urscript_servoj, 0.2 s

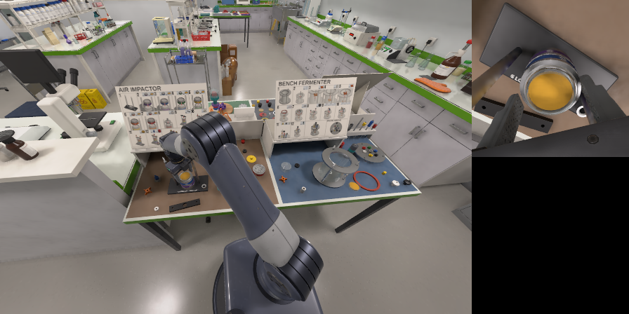R joints -39 55 65 0 60 -10, 491 353 99, 0 0 -100, 75 -66 -1, 68. Torso joints 528. Base. Head -6 49. Camera 19 147 751, 65 -7 -75, -11 -99 0
servoj([-0.6821, 0.9568, 1.1391, 0.0063, 1.0463, -0.1690])
rq_move(97)
set_torso([0.528])
set_base([0.000, 0.000, 0.0000])
set_head([-0.1064, 0.8545])

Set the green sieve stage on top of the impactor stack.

servoj([-0.6811, 0.9365, 1.1328, 0.0063, 1.0728, -0.1698])
set_base([0.000, 0.000, -0.0001])
